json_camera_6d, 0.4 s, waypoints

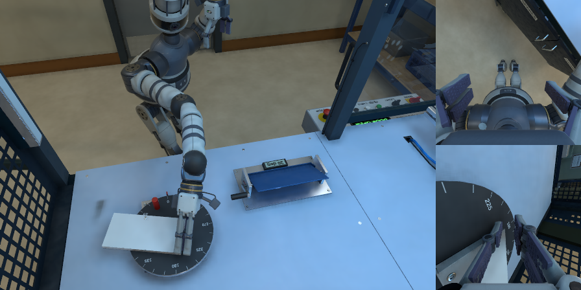R -93 278 786, -12 99 -7, -9 -8 -99, 21. L -6 -398 1080, 0 67 75, -54 63 -56, 120. Camera 850, 0 -66 -75
{"right": {"position": [-0.093, 0.278, 0.786], "rotation": [0.988, 0.115, -0.101, -0.092, -0.080, -0.993], "gripper": 0.021}, "left": {"position": [-0.006, -0.398, 1.080], "rotation": [0.842, 0.401, -0.360, -0.539, 0.629, -0.560], "gripper": 0.120}}

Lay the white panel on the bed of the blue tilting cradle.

{"right": {"position": [-0.129, 0.264, 0.757], "rotation": [0.984, 0.134, -0.120, -0.115, -0.046, -0.992], "gripper": 0.000}, "left": {"position": [-0.006, -0.398, 1.080], "rotation": [0.842, 0.401, -0.360, -0.539, 0.630, -0.560], "gripper": 0.120}}
